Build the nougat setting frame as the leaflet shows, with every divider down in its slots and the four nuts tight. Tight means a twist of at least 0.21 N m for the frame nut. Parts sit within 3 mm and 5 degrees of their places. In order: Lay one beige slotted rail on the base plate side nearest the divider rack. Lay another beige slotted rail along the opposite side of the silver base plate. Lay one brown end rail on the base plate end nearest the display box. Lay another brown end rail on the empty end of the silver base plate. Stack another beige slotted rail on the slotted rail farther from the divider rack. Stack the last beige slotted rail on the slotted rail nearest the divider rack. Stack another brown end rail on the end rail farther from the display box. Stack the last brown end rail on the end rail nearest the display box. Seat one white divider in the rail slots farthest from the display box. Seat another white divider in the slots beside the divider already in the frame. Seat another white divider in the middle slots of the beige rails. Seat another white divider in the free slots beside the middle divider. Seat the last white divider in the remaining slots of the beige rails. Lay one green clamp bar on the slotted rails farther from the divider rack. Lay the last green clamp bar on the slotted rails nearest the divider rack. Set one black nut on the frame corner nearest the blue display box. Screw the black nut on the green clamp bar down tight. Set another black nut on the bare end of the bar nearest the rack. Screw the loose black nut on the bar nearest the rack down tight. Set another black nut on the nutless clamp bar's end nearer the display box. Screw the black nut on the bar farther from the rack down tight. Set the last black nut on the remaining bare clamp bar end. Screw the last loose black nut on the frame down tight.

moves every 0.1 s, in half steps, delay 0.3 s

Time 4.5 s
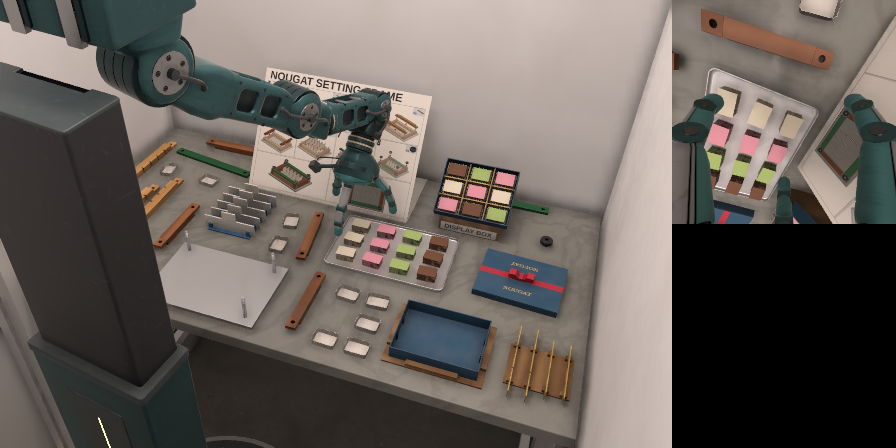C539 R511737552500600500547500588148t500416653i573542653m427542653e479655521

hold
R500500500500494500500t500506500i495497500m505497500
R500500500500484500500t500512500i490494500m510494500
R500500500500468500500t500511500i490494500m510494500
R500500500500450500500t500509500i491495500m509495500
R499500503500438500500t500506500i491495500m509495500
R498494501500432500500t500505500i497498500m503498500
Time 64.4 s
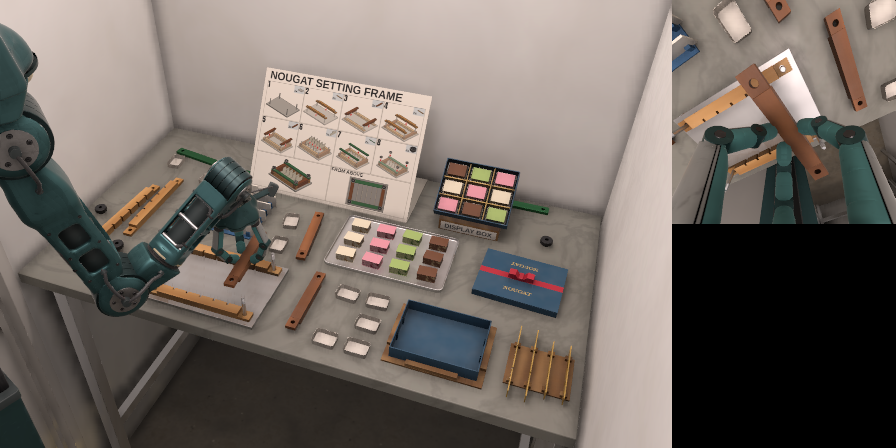C539 R454730503503600498515497401023t500482648i523513651m487507648e406706459

hold
hold
R498500501
hold
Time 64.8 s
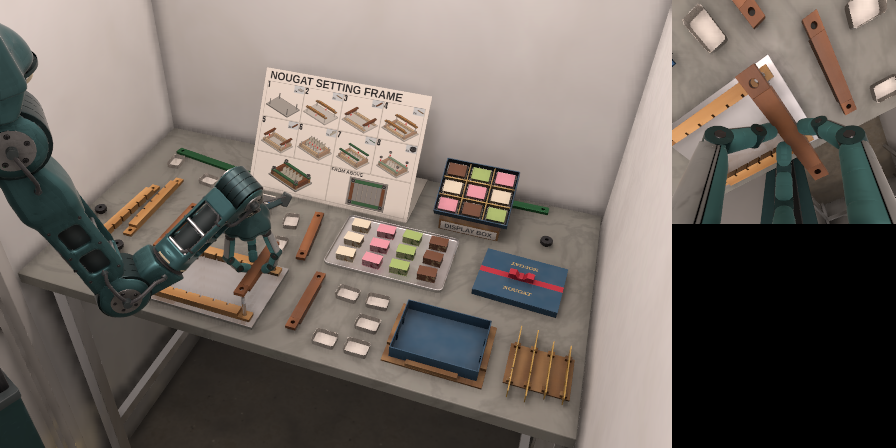C539 R458733500504600497512497401023t500482648i523513651m487507648e406706458

hold
R500504500501500502500
R499510503
R499512503501500502500
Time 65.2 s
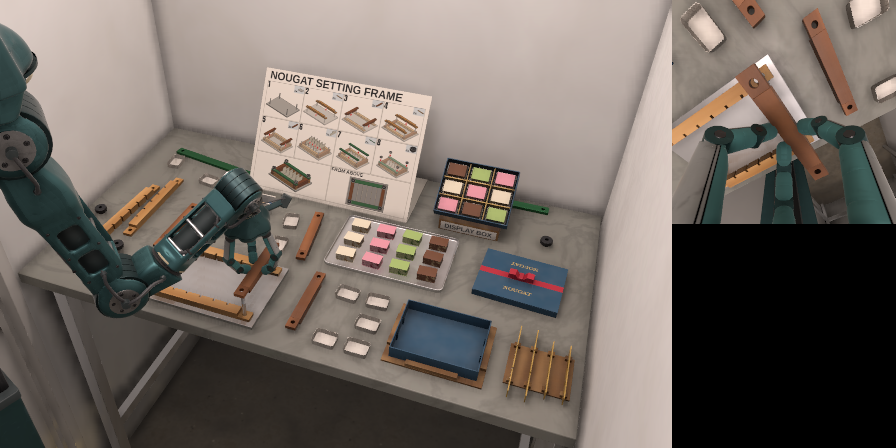C539 R458733501504600497512497401023t500482648i523513651m487507648e406706458

R500514500501500502500
R502512499
R500510500
R500510500
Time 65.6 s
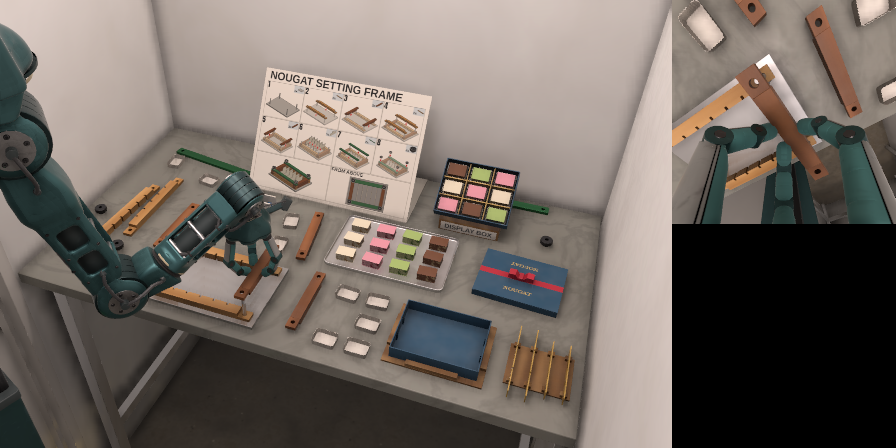C539 R457736501502600498512498401023t500482648i523513651m487507648e405706458

R500510500
hold
hold
hold
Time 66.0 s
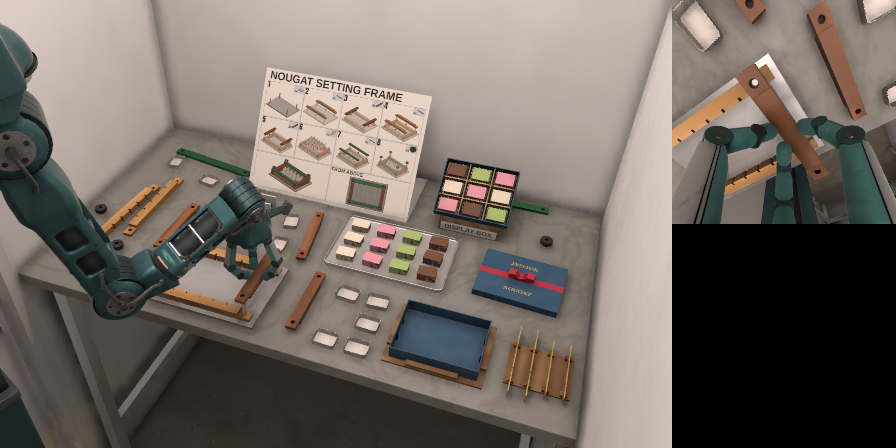C539 R458738501502600498512498401023t500482648i523513651m487507648e404707457

R500510500
R502522499
R504530499501500502500
R504532499
R504528499
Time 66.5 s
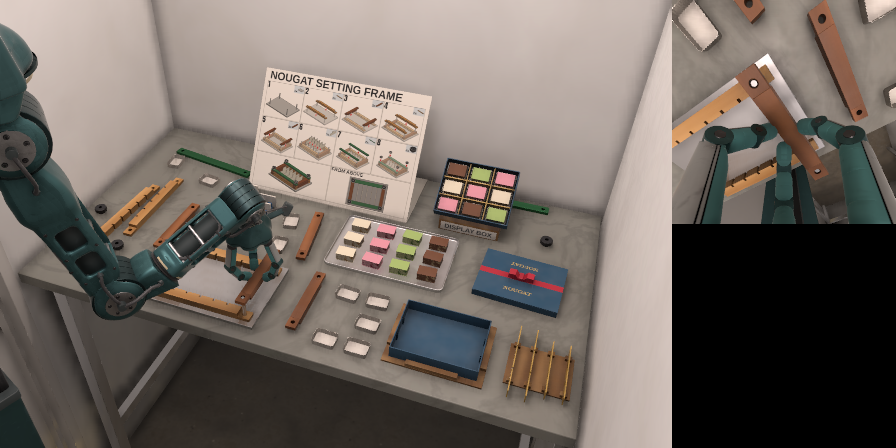C539 R458740501502600498512498401023t500482648i523513651m487507648e404707457

R504522499
R503518498
R503516498
R503510498
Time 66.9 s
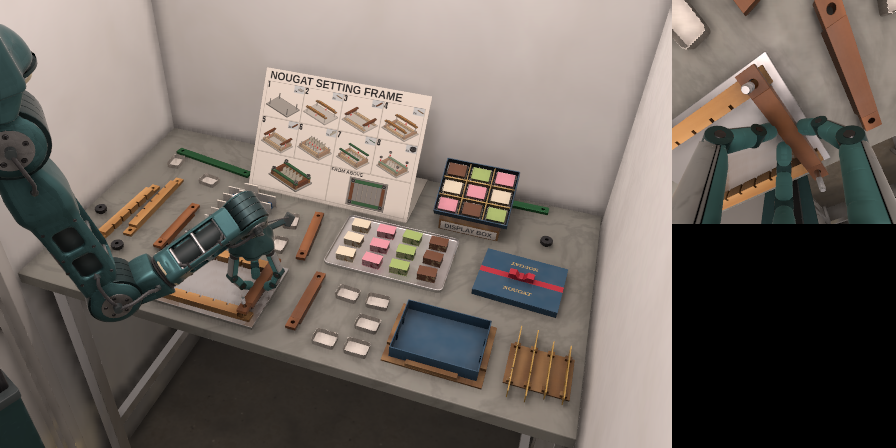C539 R458746501501600499512498401023t500482648i522513651m487508648e403707456

hold
hold
R502500499
hold
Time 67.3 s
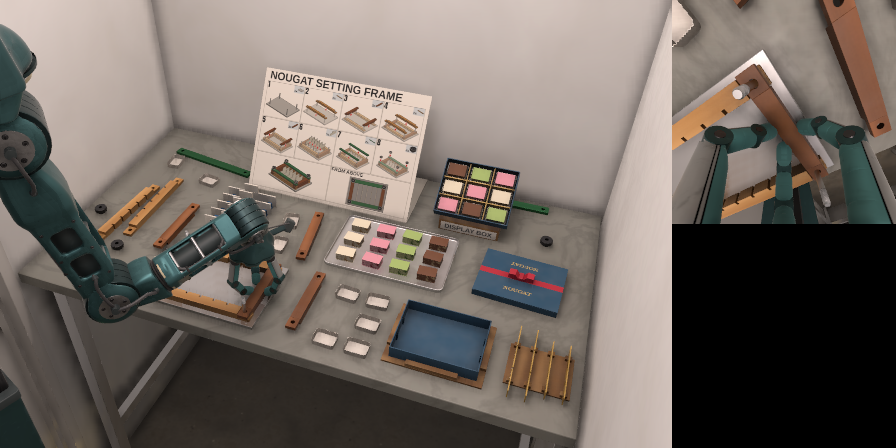C539 R458749501501600499512498401023t500482648i522513651m487508648e402707456

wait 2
Rt500499501i490494496m500500499
Rt500495502i495497498m495503501
Rt500489504i502501501m489506504
Rt500488504i505503502m487508505
Rt500490503i506504502m489507504
R498500501t500495501m494503501
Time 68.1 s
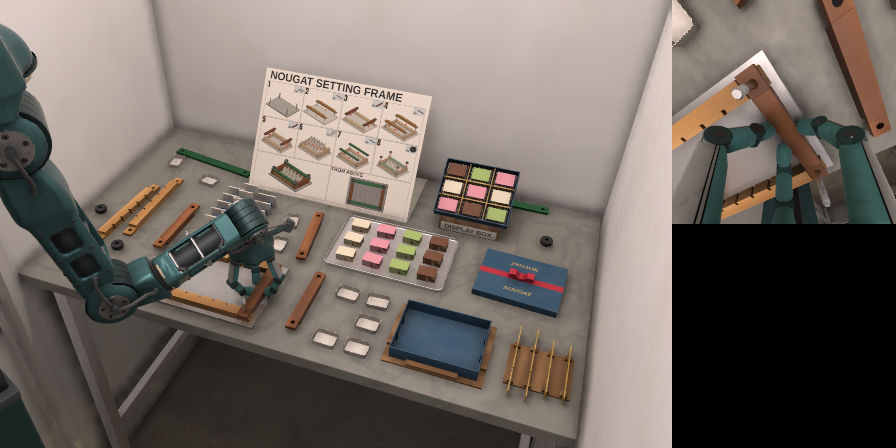C539 R458749501502600499512498401030t500477650i522513651m482510649e402707456

Ri502501500m498501500
hold
R500494500
R502480499t500501500
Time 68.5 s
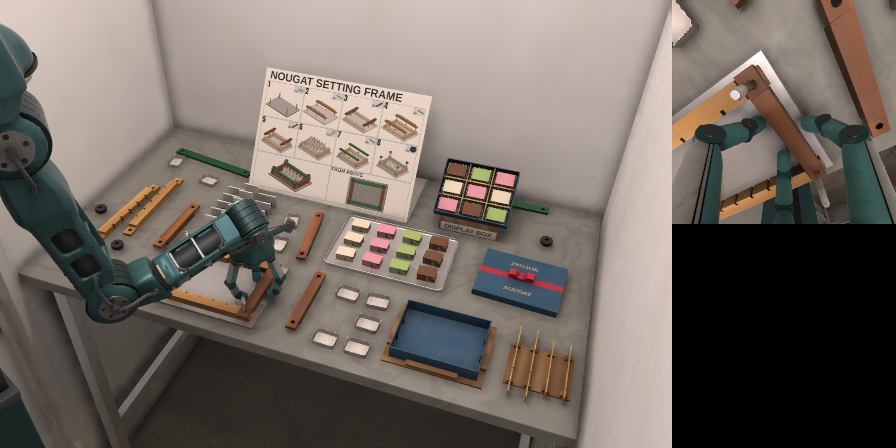C539 R458749501502600499512498401048t500467653i528516653m472516652e402707456

R504464502
R504450507
R508442516
R517448532500498500500
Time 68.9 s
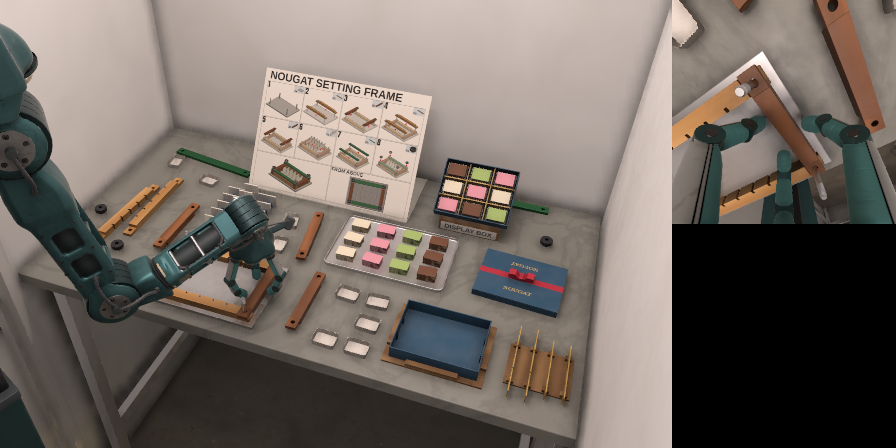C539 R458745501502600499512499401048t500468653i528516652m472516652e403707456

R526460550500496500500
R535472566501494502500
R541484579501492502500
R547492587501490502500
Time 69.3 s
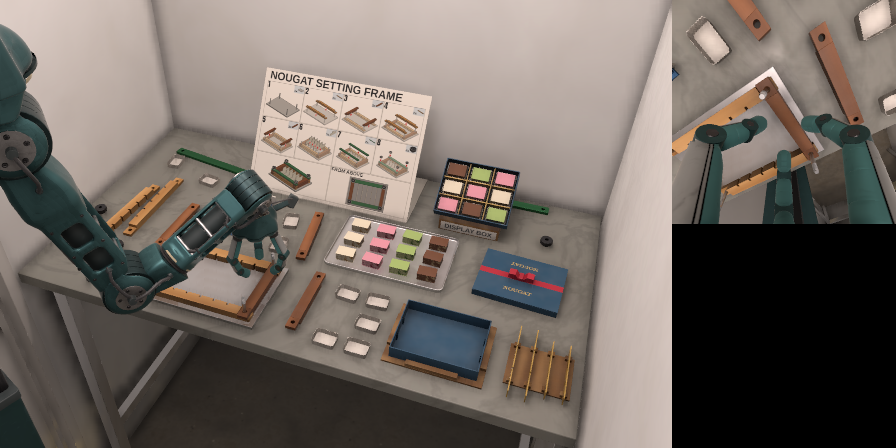C539 R462734507502600499514499401047t500468653i528516652m472516652e411704462

R550498592501490502500
R550502592503490501500
R545506585503490501500
R538508571502492499500
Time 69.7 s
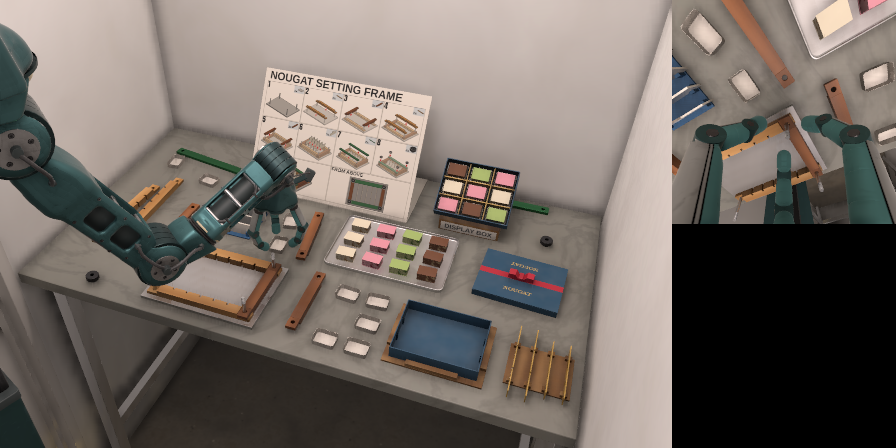C539 R471732525500600499520499402047t500468653i528516652m472516652e424696474

R531512556503494498500
R527520547503496498500
R520526537
R511526524
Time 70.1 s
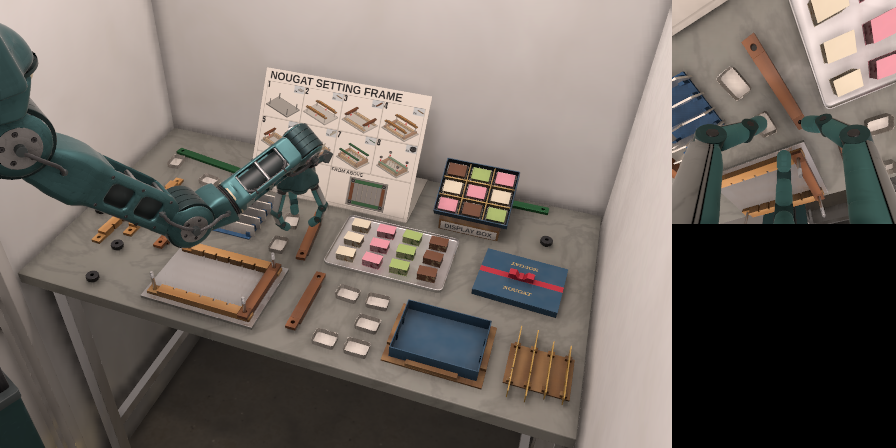C539 R480734541500600499526499403047t500468653i528516652m472516652e433686484

R504520509
R501510502
hold
hold
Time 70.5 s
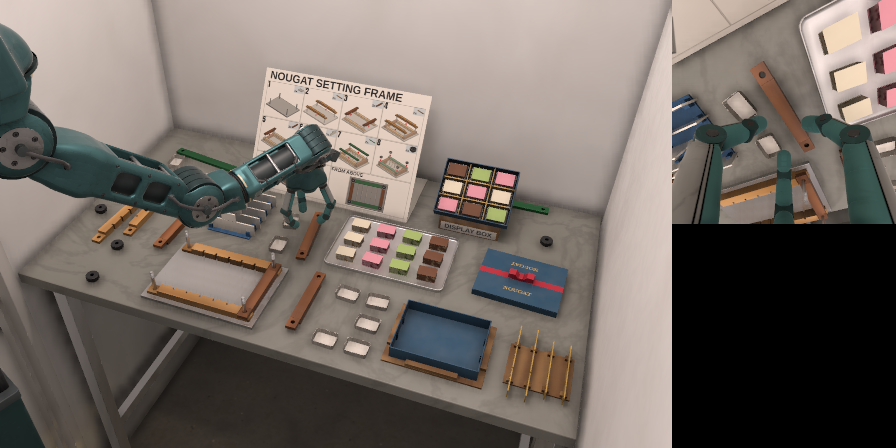C539 R483739547500600500527500404047t500468653i528516652m472516652e436681488

R500510500
R498524501500498500500
R498536501
R501540502
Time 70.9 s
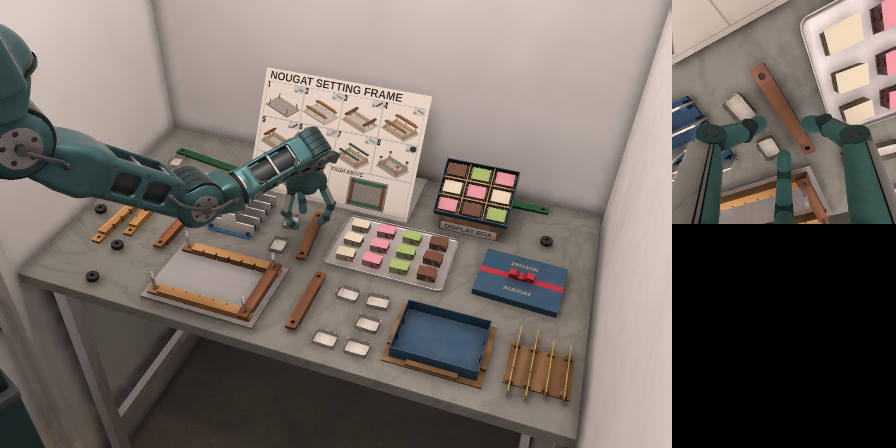C539 R483740547500600500527500404047t500468653i528516652m472516652e436681488

R500536500
R498528501500500500500
R498522501
R500516500
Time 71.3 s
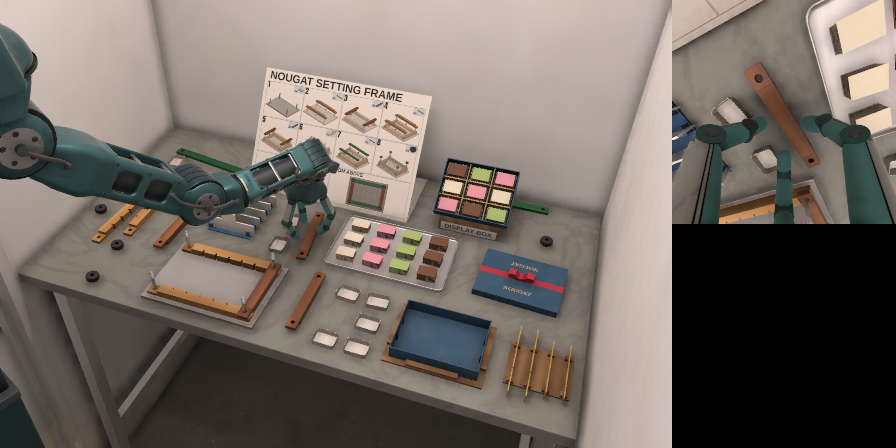C539 R483748547500600500528500404047t500468653i528516652m472516652e437680489

hold
R500502500
hold
hold
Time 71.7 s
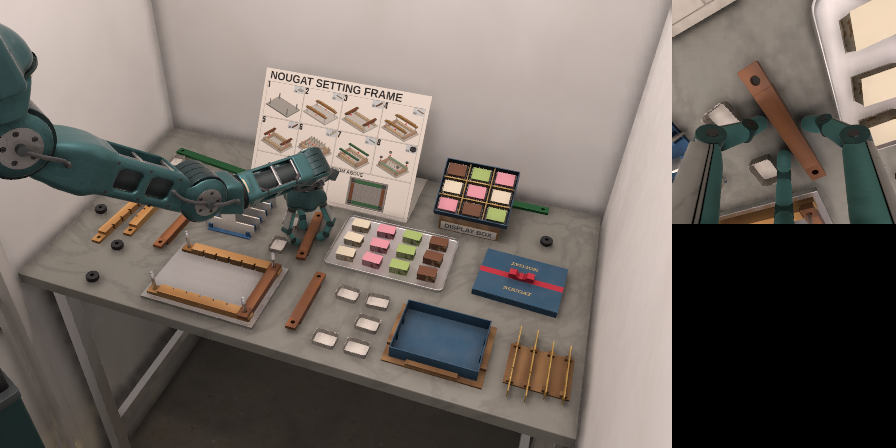C539 R483751547500600500528500404047t500468653i528516652m472516652e437679490

Rt500504500i498499500m502499500
Rt500509500i493496500m507496500
Rt500512500i490494500m510494500
Rt500506500i490494500m510494500
Rt500505500i495497500m505497500
Rt500504499i497498499m502499499
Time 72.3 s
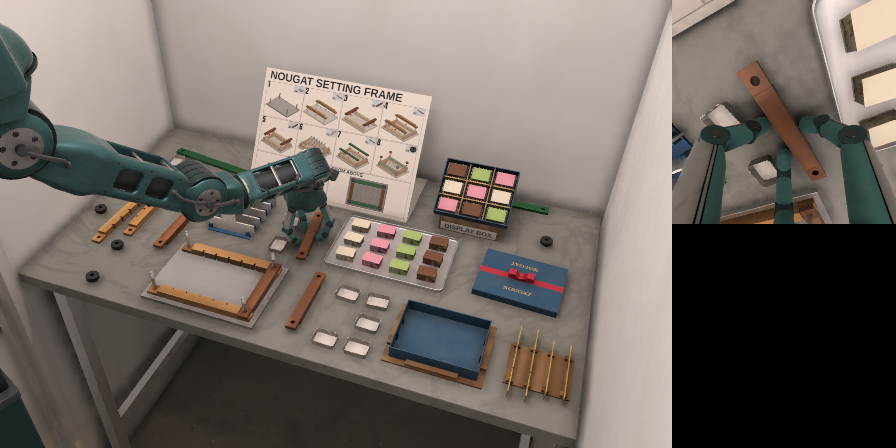C539 R482751547500600500528500404034t500477653i523513653m477513653e437679490

Rt500508497i491495495m507496496
Rt500512495i484491492m513492493
R500498500t500512494i482489490m514492492
R500486500t500509496m511494495
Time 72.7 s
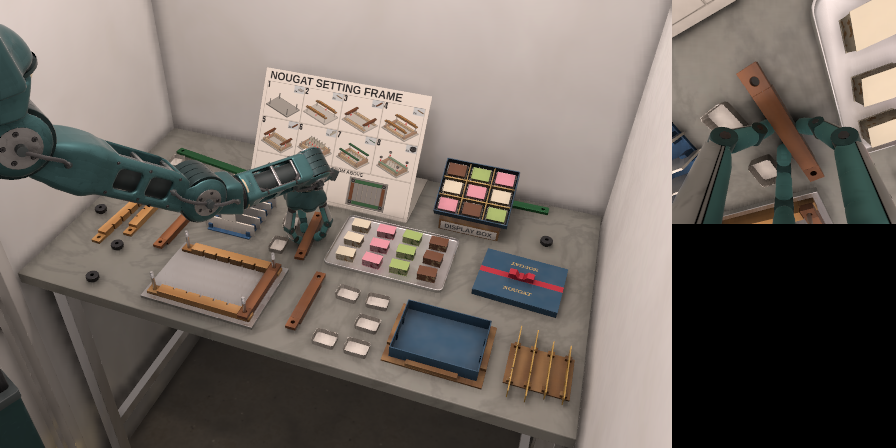C539 R482751547500600500528500404027t500480653i521512653m481511652e437679490

R500472500t500506497i482489491m507497497
R496456498t500507496m509495495
R487446495
R475446488
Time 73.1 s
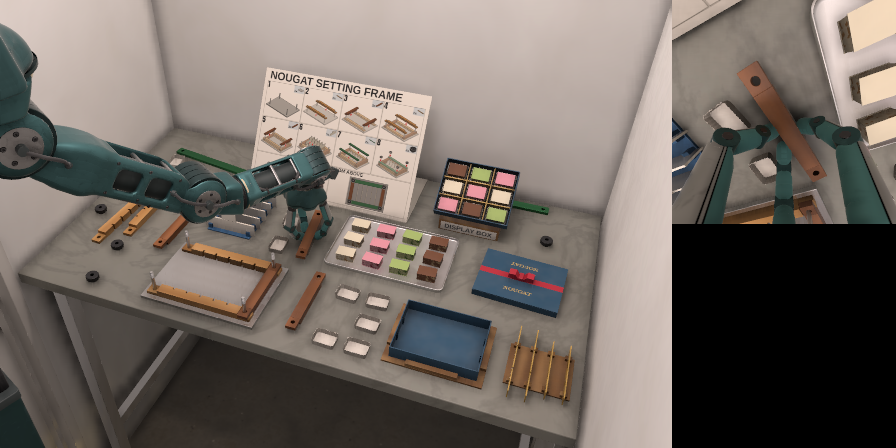C539 R483748547500600500528500404021t500485651i522513653m487508650e437680489

R463454484
R452466482498502501500
R443478480
R431486477499504503500
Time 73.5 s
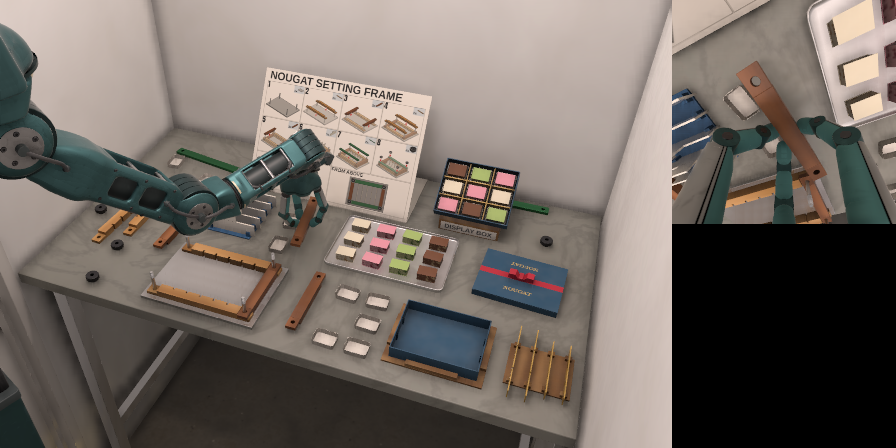C539 R478737545501600500528500404020t500486650i523513653m487507649e431686486

R420490472501504502500
R412496466500504500500
R408500463498506501500
R405502463498506501500
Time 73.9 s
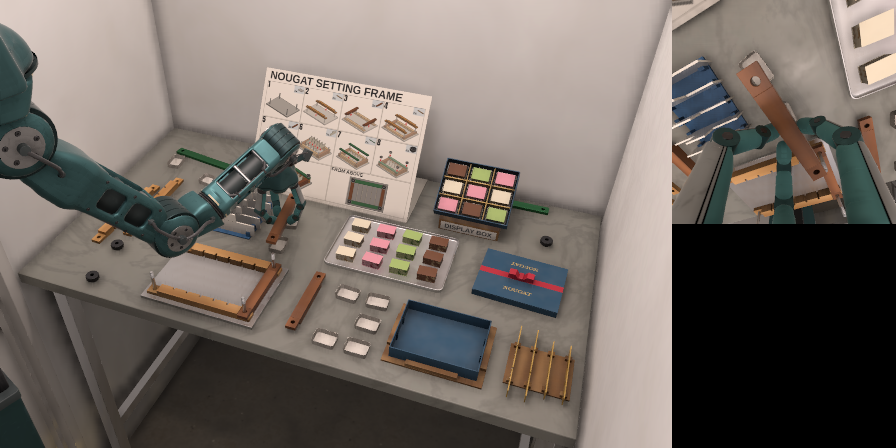C539 R463734540500600501525501403020t500486650i523513653m487507649e421695480

R403502464498504501500
R403504464498504501500
R406504465500506500500
R407502462501506502500
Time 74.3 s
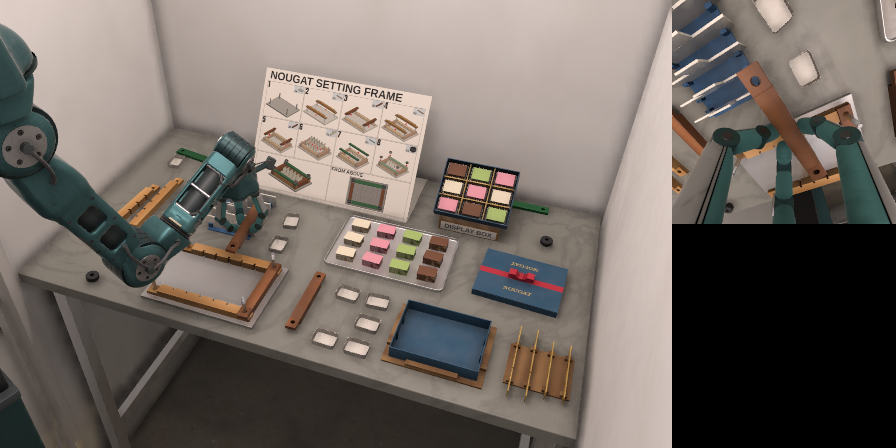C539 R442734532500600500521500402020t500486650i523513653m487507649e406704470

R408498461499504503500
R413496464498504501500
R425498471
R445500479
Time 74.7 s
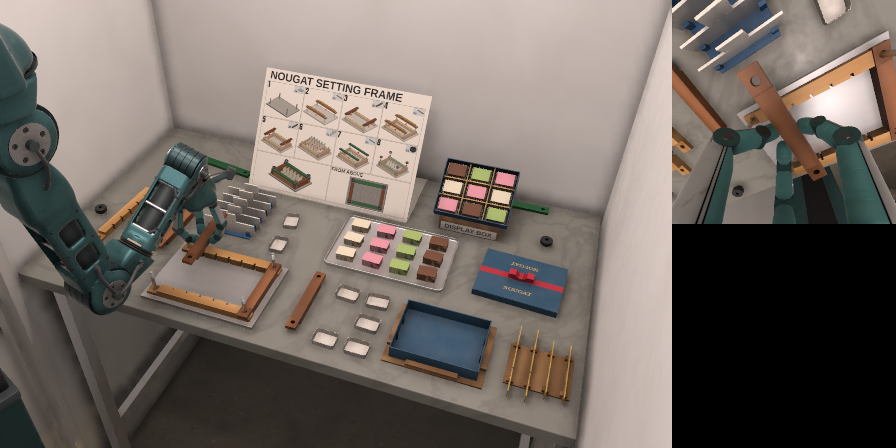C539 R422734524500600501518501402020t500486650i523513653m487507649e393708458

R465500487
R482500495
R494500499
hold
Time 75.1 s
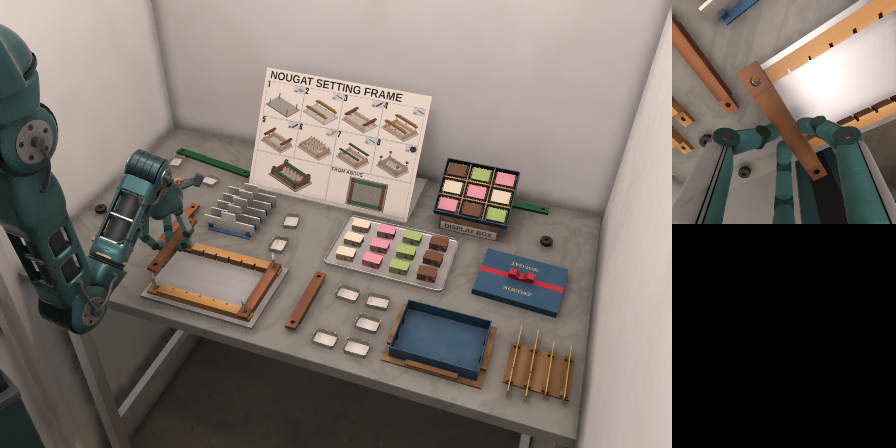C539 R409734519500600500516500401020t500486650i523513653m487507649e387709450

hold
R497506502496502493500
R494512506489502488500
R494514506491500490500
R498512504496500493500
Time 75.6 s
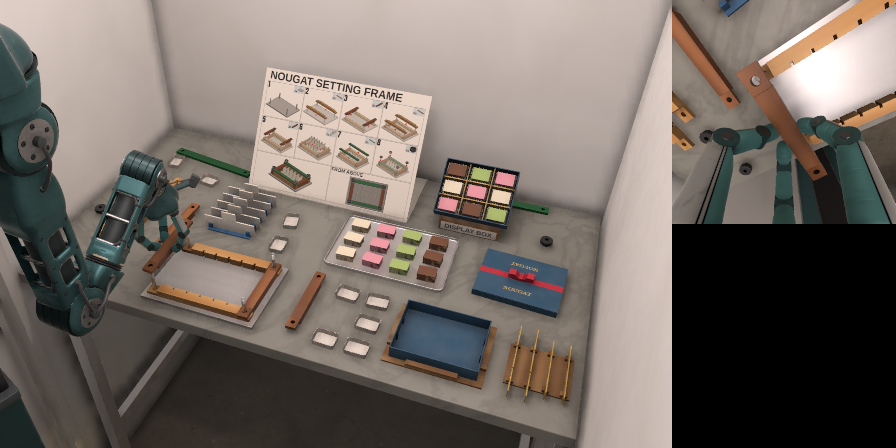C539 R409734519500600500516500401020t500486650i523513653m487507649e387709450

R501512502
R500510500
R500508500
R500508500
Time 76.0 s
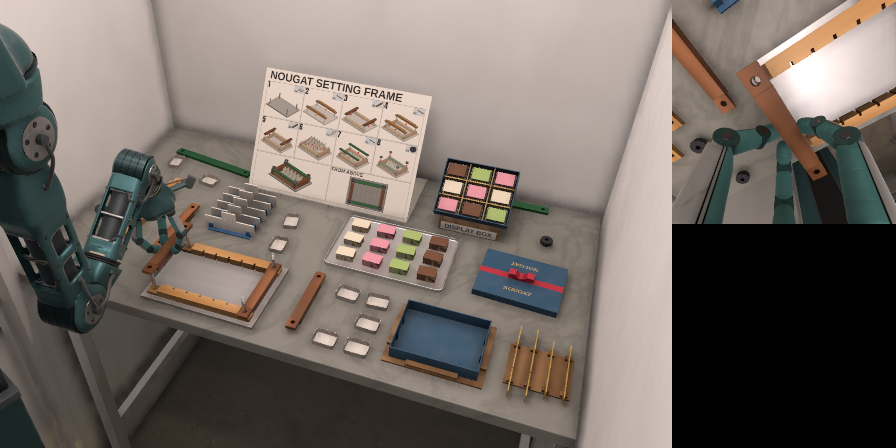C539 R408737519507600494515493401020t500486650i523513653m487507649e387709450

R500506500
hold
hold
R499510498
